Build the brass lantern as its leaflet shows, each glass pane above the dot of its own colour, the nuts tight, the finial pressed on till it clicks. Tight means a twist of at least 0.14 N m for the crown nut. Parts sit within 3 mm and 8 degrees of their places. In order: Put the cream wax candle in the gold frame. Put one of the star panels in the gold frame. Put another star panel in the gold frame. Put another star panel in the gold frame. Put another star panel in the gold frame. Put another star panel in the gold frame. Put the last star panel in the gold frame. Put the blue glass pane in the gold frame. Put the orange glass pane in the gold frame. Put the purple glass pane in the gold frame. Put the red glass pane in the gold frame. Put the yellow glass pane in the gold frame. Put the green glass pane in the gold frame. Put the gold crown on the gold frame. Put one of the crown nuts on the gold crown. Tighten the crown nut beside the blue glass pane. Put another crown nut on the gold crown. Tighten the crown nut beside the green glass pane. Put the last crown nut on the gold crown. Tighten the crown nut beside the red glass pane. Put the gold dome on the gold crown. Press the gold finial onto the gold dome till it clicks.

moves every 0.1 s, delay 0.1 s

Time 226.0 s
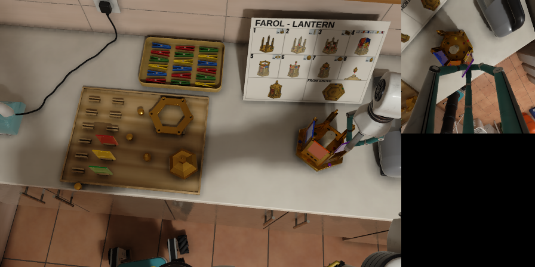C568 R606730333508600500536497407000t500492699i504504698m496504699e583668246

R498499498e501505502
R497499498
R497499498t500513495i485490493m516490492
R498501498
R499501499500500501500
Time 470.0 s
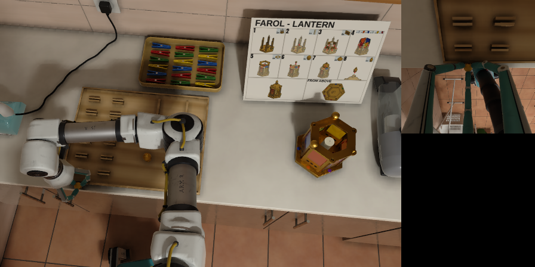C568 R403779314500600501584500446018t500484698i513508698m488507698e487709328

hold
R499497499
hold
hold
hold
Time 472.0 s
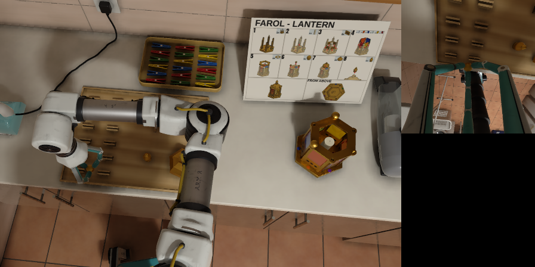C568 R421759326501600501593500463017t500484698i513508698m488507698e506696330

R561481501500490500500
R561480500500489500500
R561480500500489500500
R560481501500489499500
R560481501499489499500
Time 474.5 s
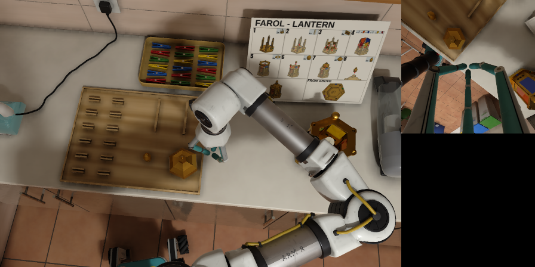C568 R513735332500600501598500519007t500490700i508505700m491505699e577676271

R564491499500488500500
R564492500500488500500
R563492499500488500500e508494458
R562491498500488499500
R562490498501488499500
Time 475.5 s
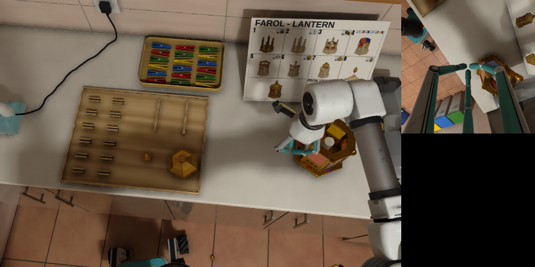C568 R563729334499600501587500550007t500490700i508505700m491505699e583670244

R564493500500488500500
R564496501500489499500
R561497502500489499500
R558498503501490499500
R553501502501491499500
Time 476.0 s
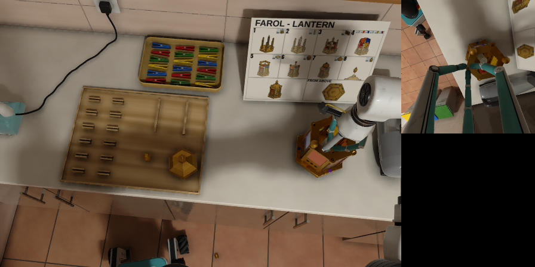C568 R592727336498600501576501565007t500490700i508505700m491505699e583670243

R547506502501493499500
R538510501500495499500
R530512501500496499500
R520512501
R512513500
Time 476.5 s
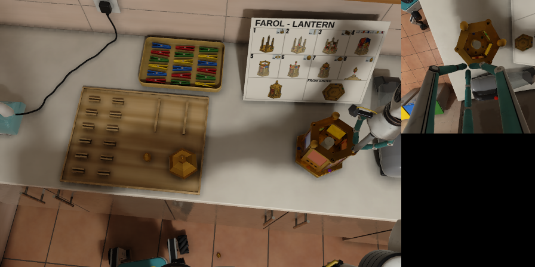C568 R608732337498600501571501571007t500490700i508505700m491505699e583670247

R505513499500499499500
R501512499
R499508499
hold
hold
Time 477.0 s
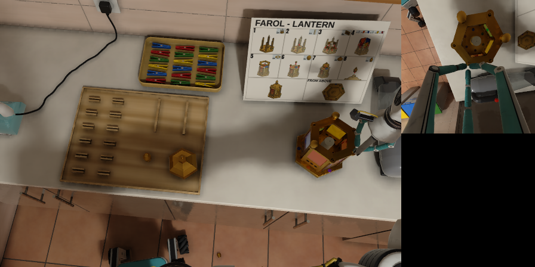C568 R610737337499600501570500571007t500490700i508505700m491505699e583670248

R499499498
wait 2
B497501500
B488501500
B473500500
B458500500
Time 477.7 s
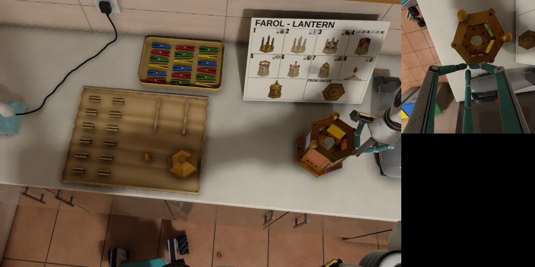C568 R610737335499600500570501571007t500490700i508505700m491505699e583670242

R500497495501500500500 B447500501
B442500501
B443500500
B450500500
R498499500 B462500500
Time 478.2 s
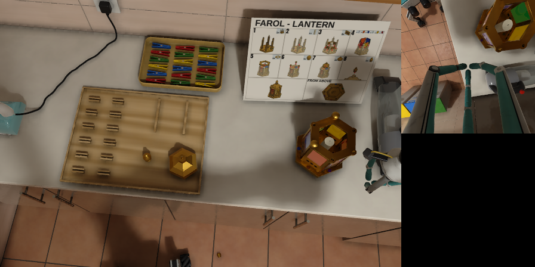C568 R615737307499600501570500571007t500490700i508505700m491505699e588670215

B478500500
hold
hold
hold
hold
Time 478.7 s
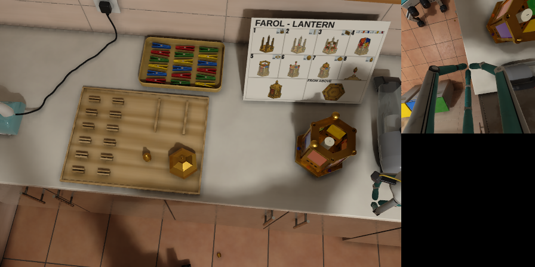C568 R616737300499600501570500571007t500490700i508505700m491505699e589670210

hold
hold
hold
R495500494500502500500
R490501489500504500500t500499500i501500500m499501500
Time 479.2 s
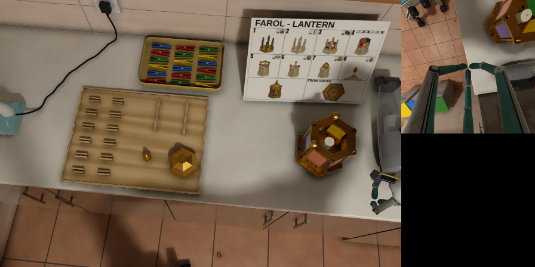C568 R616737300499600501570500571007t500490700i508505700m491505699e589670210

R482503481500507500500
R475504475500509500500t500498500i502501500m498501500
R467506467500512500500t500499500m499500500
R461508461500515500500t500499500m499501500
R456510455501517500500t500499500i501501500e495492452
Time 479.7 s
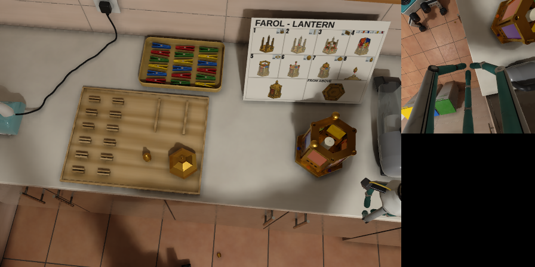C568 R608739291500600501578500563011t500488700i510506700m490506699e589667197

R453511452501518501500t500498500i501501500m498501500e493493451
R452513452500518501500i501501500e491494452
R452516454500519501500t500498500i502501500e490493458
R453525461500520501500e491495467
R454534468500520501500t500498500i502501500m498501500e493497476
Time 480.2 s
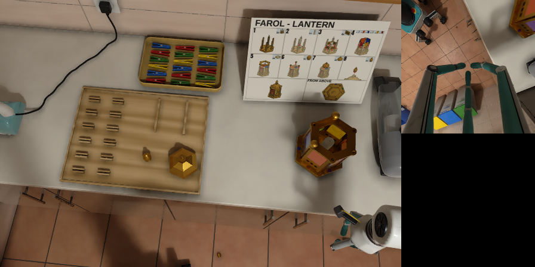C568 R591745271501600502592499540016t500485700i512507700m488507700e586663177

R456542476500520501500e496500488
R457547482500520501500t500498500i502501500m498501500e499502498
R458550485500520501500e502504505
R458551486500520501500t500498500i502501500m498501500e504505510
R458551486500520501500e505507514
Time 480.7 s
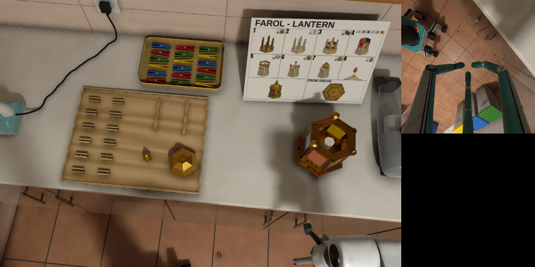C568 R576762262501600502599499515021t500483700i515508700m486508700e585663174

R459552486500520501500t500498500i502501500m498501500e506508518
R460553488500520501500e508511525
R462555490500521500500t500498500i502501500m498501500e509514533
R466557495500521500500e509517543
R469560498500522500500t500498500i502501500m498501500e509520550
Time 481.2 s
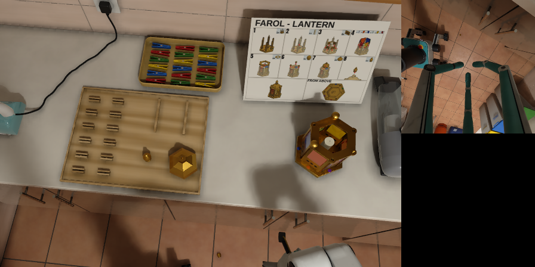C568 R559787255501600501598500482027t500480700i517510700m483510700e588668187

R472560502501522500500e506522556
R473559504501522500500t500498500i502501500m498501500
R474561504501522500500t500498500
R474561503500522500500i502501500m498501500
R475561503500522500500t500498500
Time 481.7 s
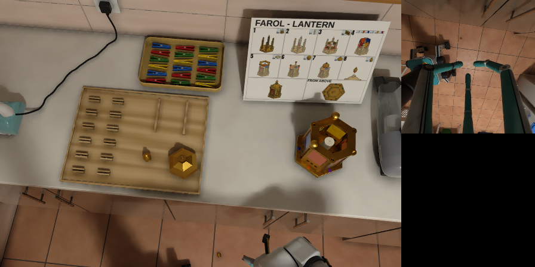C568 R550810255501600501589500455032t500477700i519511700m481511700e589676207

R474561503500522500500i502501500m498501500
R474562505500522500500t500498500e477540565
R474563507501521500500e473546557
R477564508501519500500e470549548
R481564510501517500500e468550541
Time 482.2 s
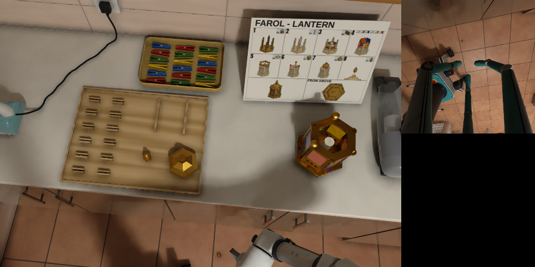C568 R539839256501600501569499428037t500475700i522512700m478512700e578695241

R484562512500515500500e466550534
R484562513500515500500e464550528
R484562513501514500500e462551523
R485563513501514500500
R487561513501513500500
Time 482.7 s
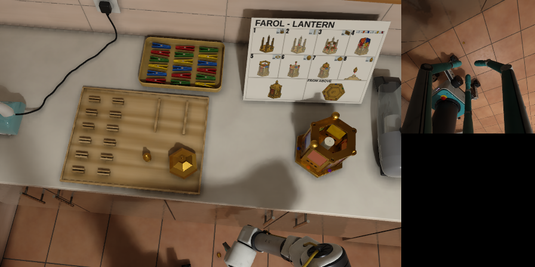C568 R532866260501600500552499414038t500475700i522512700m478512700e562717253

R488558513501512500500
R489550511501511500500
R491541509501509499500
R494529506501507499500
R495520504
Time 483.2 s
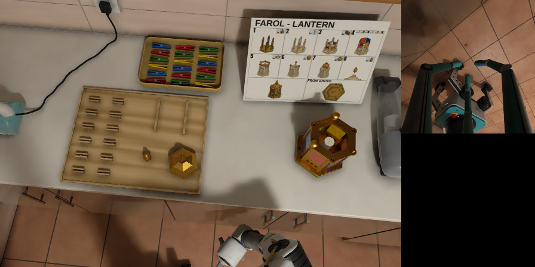C568 R528889264501600500537499407038t500475700i522512700m478512700e547734254

R497511502501503500500
hold
hold
hold
hold
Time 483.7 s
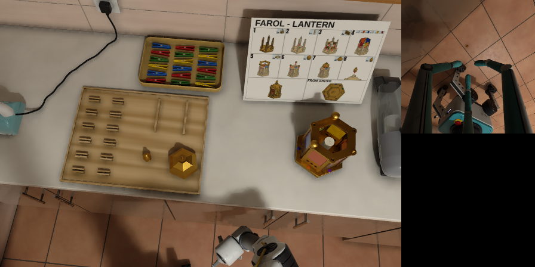C568 R527893265501600500534500406038t500475700i522512700m478512700e545737253

R499499498
R499501497e501504498
R499506497e503510496
R499512498e504516494
R499518498e505523492
R499523498e504528492
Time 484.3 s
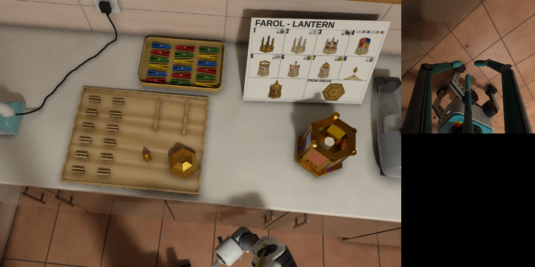C568 R527897265501600500534500406038t500475700i522512700m478512700e546742251

R499528498e502532491
R500531498e500535491
R500529498e501533493
R500528499e501531494
R499524498e503528496
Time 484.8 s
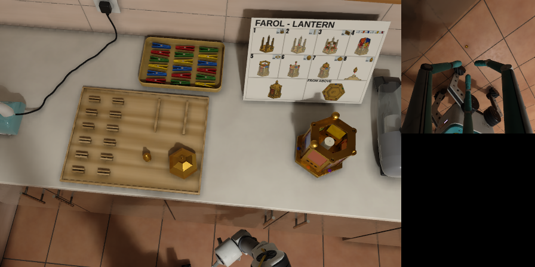C568 R527909265502600500534500406038t500475700i522512700m478512700e546752249

R499525498e502528496
R499523499e503527498
R499523499500500500500e503527498
R499524498e503527498
R499524498e503528498
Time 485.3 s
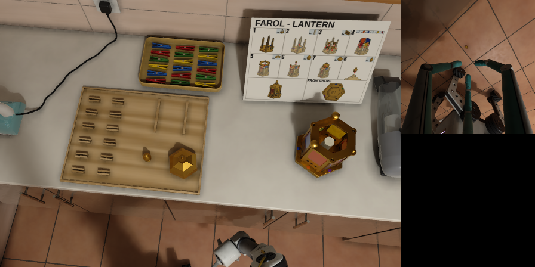C568 R527920264501600500534500406038t500475700i522512700m478512700e547764248

R499524498e503528498
R500523498e504527499
R500525498e502528499
R499525498e502528499
R499525498e502528499
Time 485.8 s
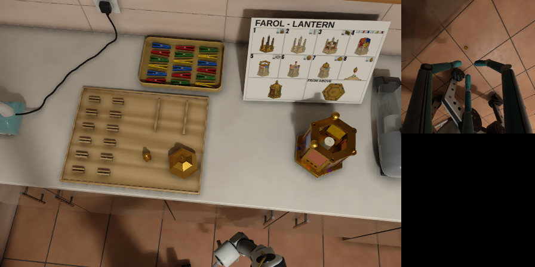C568 R527932264501600500534500406038t500475700i522512700m478512700e548777248

R499523498e504527499
R500524498e503528499
R500523499e503527500
R499523499e503526500
R499522499500500500500e504527500
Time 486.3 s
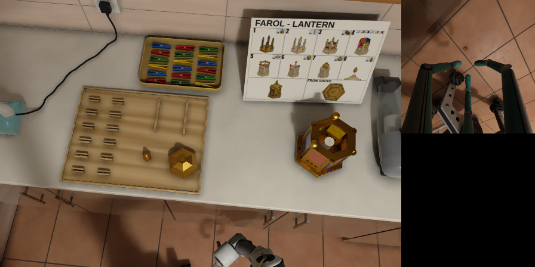C568 R527943264501600500534500406038t500475700i522512700m478512700e550788248

R499524499e503528499
R499524499e503528499
R499524499e503528499
R499524500e503528499
R500523500e504528499
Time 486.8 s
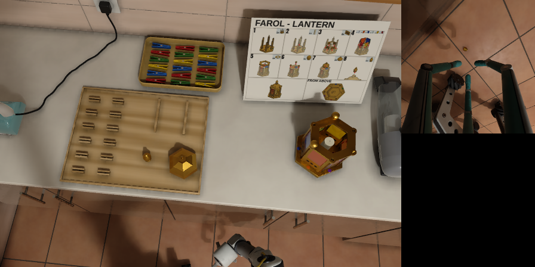C568 R527953264501600500534499406038t500475700i522512700m478512700e551799248

R500523500e504528498
R500521500e506526498
R498518501e508524497
R499513502e507519496
R499506503501500500500e505513494
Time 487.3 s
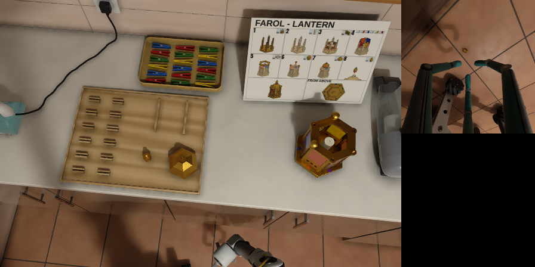C568 R527962264501600500534499406038t500475700i522512700m478512700e554810247

R500501502e502506495
hold
hold
R499500499
hold
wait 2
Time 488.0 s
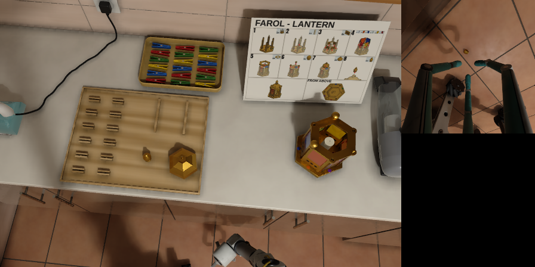C568 R527963265501600500534500406038t500475700i522512700m478512700e555811246

R500503497e500507495
R500510495e500515492
R500520493499500500500e500525489
R500528495e498532490
R500531496499500499500e497535492
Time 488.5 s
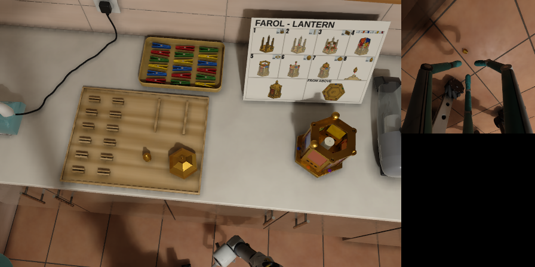C568 R527969263501600499534499406038t500475700i522512700m478512700e555817242

R500530497e498534494
R500527498e500531496
R500526499e501529497
R501526499e501529497
R500526499e501529497
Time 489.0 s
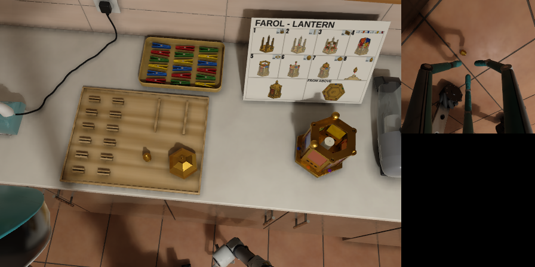C568 R527981262502600499534498406038t500475700i522512700m478512700e555830240

R500526500e500529497
R499524502e500528497
R499522504501500500500e500527495
R499517505e503524494
R499510506502500500500e503518492
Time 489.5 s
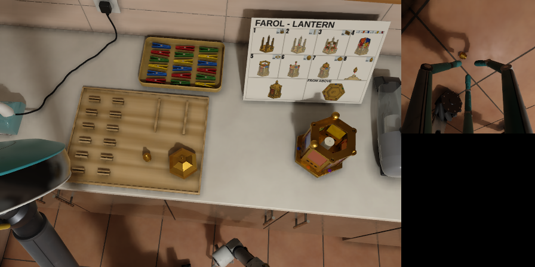C568 R527992263502600499534499406038t500475700i522512700m478512700e556842239

R499503505e501510494
Re499504496
hold
hold
hold
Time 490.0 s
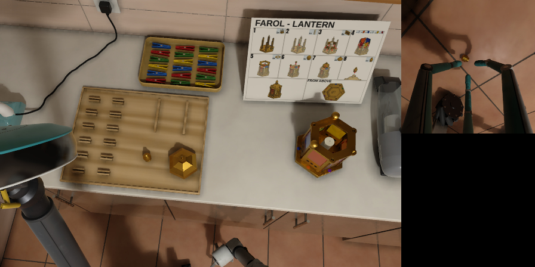C568 R527993265502600501534500406038t500475700i522512700m478512700e557844237

hold
R500503501500499500500
R500507504
R500512508500497500500
R499515510500497500500
R500515508500497500500
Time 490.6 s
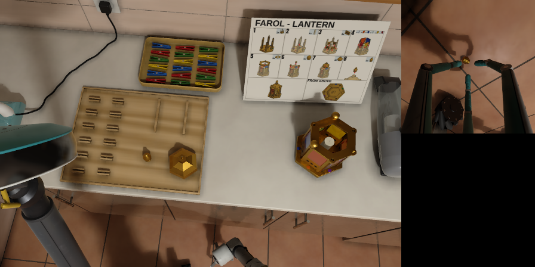C568 R527996267502600500536500407038t500475700i522512700m478512700e554847239

R500514507
R500513503
R500513501500499500500
R500512500
R500512500
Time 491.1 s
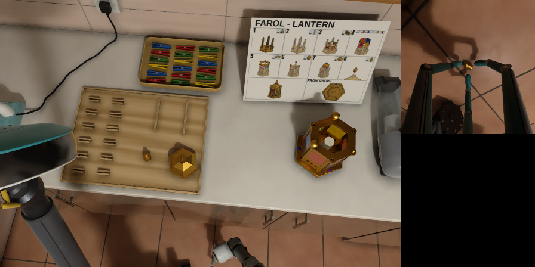C568 R527999269501600500538500408038t500475700i522512700m478512700e549851241

R500511500
R499510500
hold
hold
hold
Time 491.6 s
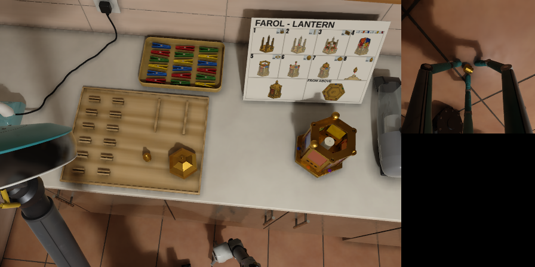C568 R527999269501600500538500408037t500475700i522512700m478512700e545853242

hold
Rt500506500i495497500m505497500
Rt500512500i490494500m510494500
Rt500513500i489494500m511494500
Rt500506500i489494500m505498500
Rt500499499i493496499m500500499
Ri492495498
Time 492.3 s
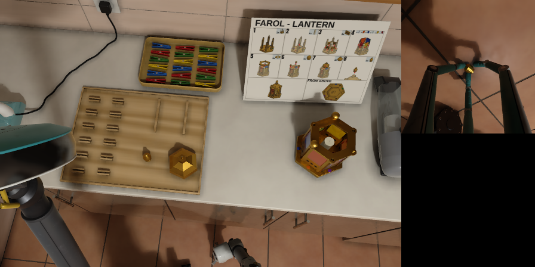C568 R528999269502600500538499408022t500486700i517510701m486509700e546853242

hold
Ri497498499
Rt500505499i492495497m506497498
Rt500507498i489493496m510495497
Rm509495497
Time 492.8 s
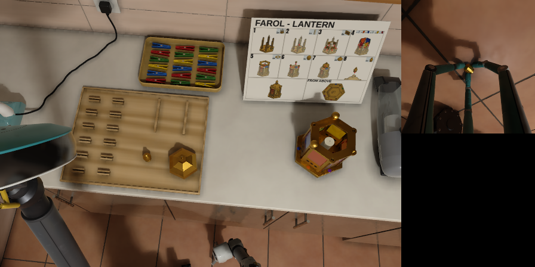C568 R528999269502600500538500408020t500484699i515509700m485508699e545853242

R498497499i490495497
R498495499
R499492499t500504499i493496498m507496498
R500488499i494497498m506497498
R500485499
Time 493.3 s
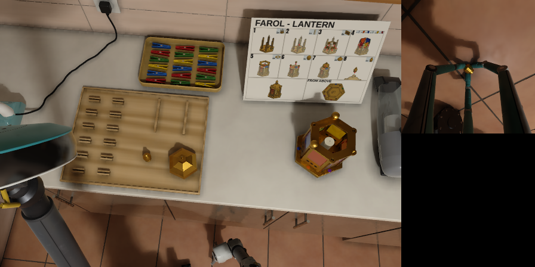C568 R527999269501600500538500408018t500485699i514508699m486508699e547852241

R500482500
R500481500
R499482499
R500484499
R499488500
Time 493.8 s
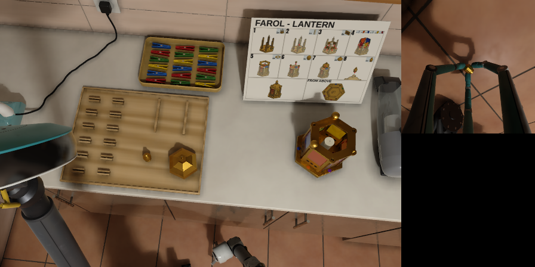C568 R527999269501600501538500408018t500485699i514508699m486508699e551849240

R500492500
hold
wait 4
R500498500
R501498500
hold
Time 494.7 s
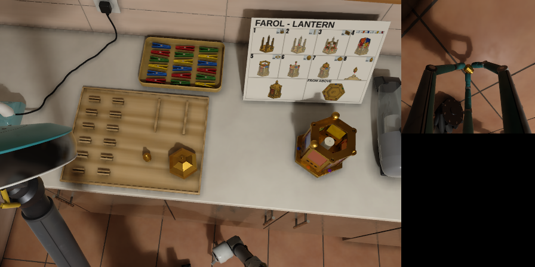C568 R527997269501600500538500408018t500485699i514508699m486508699e553847240

hold
hold
R500498500
R500495502501500500500e499498499
R499488504e498493496
R499479506e497486493
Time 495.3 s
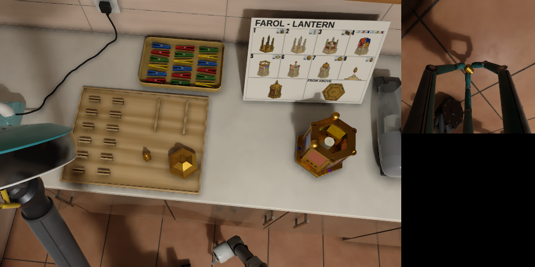C568 R527996270501600501538500408018t500485699i514508699m486508699e554847240

R499471505501500500500e498479491
R499466503e499475491
R499466501e499474491
R499469501e498475493
R499471500e497477494
